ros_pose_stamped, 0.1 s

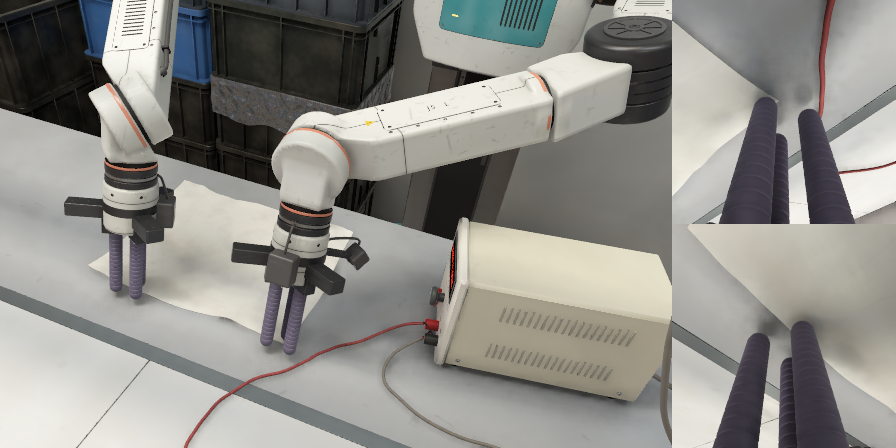R 739 -357 18, 25 0 -97, -97 1 -25, 21. L 739 -123 19, 34 0 -94, 48 86 17, 21. Camera 1152 67 569, -75 -24 -62, -36 93 8
right_pose: {position: {x: 0.7394, y: -0.3566, z: 0.0177}, orientation: {x: -0.698, y: 0.705, z: -0.088, w: 0.088}}
right_gripper: {position: 0.0210}
left_pose: {position: {x: 0.7387, y: -0.1229, z: 0.0194}, orientation: {x: 0.261, y: 0.950, z: 0.045, w: 0.168}}
left_gripper: {position: 0.0209}

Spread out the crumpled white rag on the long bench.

right_pose: {position: {x: 0.7528, y: -0.3571, z: 0.0139}, orientation: {x: -0.698, y: 0.705, z: -0.091, w: 0.090}}
right_gripper: {position: 0.0211}
left_pose: {position: {x: 0.7527, y: -0.1228, z: 0.0158}, orientation: {x: 0.260, y: 0.948, z: 0.045, w: 0.175}}
left_gripper: {position: 0.0211}
